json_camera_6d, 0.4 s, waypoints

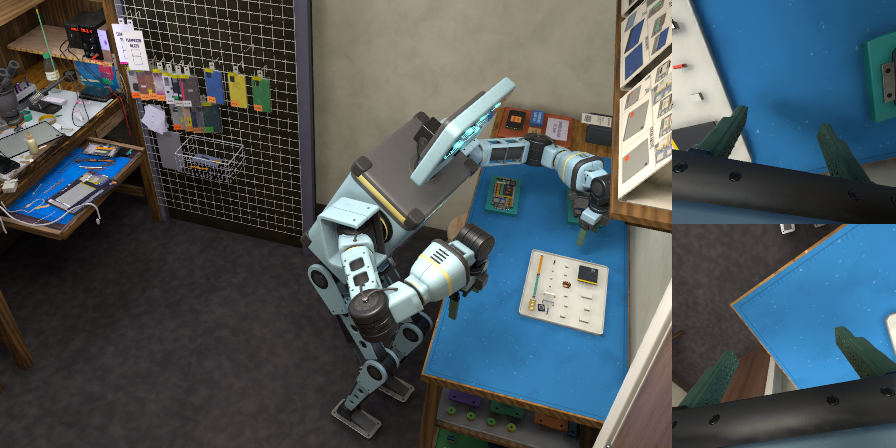R 336 201 1730, 0 76 65, 61 -51 60, 110. L 815 37 2143, -2 73 69, 72 -47 52, 80. Base. Camera 2329, 0 -76 -65
{"right": {"position": [0.336, 0.201, 1.730], "rotation": [-0.790, -0.397, 0.467, 0.613, -0.511, 0.603], "gripper": 0.110}, "left": {"position": [0.815, 0.037, 2.143], "rotation": [-0.696, -0.503, 0.512, 0.718, -0.467, 0.516], "gripper": 0.080}, "base": [0.000, 0.000, 0.000]}

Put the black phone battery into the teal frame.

{"right": {"position": [0.336, 0.201, 1.730], "rotation": [-0.790, -0.397, 0.467, 0.613, -0.511, 0.603], "gripper": 0.110}, "left": {"position": [0.790, 0.118, 2.066], "rotation": [-0.937, -0.231, 0.262, 0.349, -0.614, 0.708], "gripper": 0.080}, "base": [0.000, 0.000, 0.000]}
